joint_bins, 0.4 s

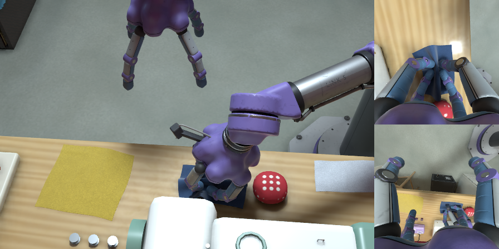R joints 46 -6 67 117 147 22, 708 -204 934, 0 0 -100, -19 98 0, 195, tips 0 -110 179, 109 0 179, 0 109 179, -109 0 179. L joints 46 -13 39 27 -87 120, 769 39 781, 21 -22 -95, -7 -98 21, 21, tips 0 20 179, 20 0 179, 1 -20 178, -20 1 178. Camera 1055 424 1639, -32 -50 -80, -82 57 -3

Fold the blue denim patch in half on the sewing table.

128 128 128 128 128 128 255 128 128 128 128 128 128 128 128 128 128 128 128 125 128 132 129 126 128 8 128 122 128 123 128 128 128 133 128 133 129 128
